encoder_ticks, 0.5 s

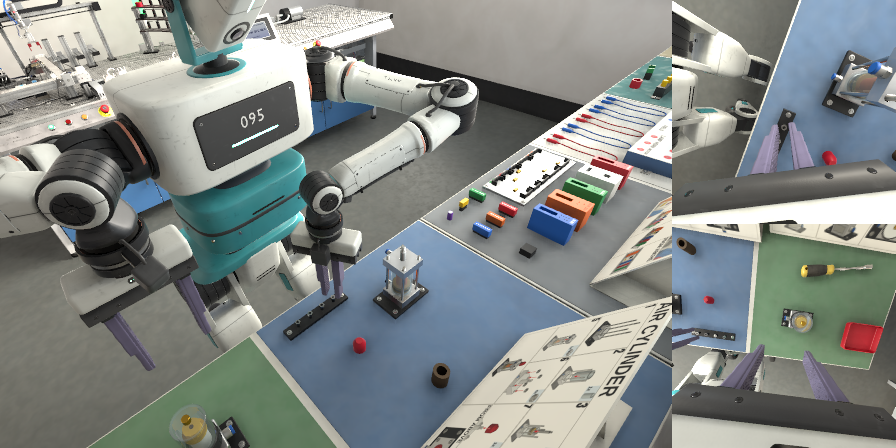R joints 139 73 -121 134 -69 92 63, 304 -288 234, 0 0 -100, -8 -100 0, 71. L joints 87 15 -106 122 -101 77 44, 282 23 47, 0 0 -100, 90 43 0, 19. Torso joints 333. Base. Camera 696 -318 684, -57 51 -65, 71 70 -7
3628,2875,670,3572,1260,3100,2761,71,3042,2224,837,3433,896,2924,2543,19,333,0,0,2048

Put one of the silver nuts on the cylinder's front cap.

3628,2875,670,3572,1260,3100,2761,71,3022,2222,817,3424,867,2912,2545,19,333,0,0,2048
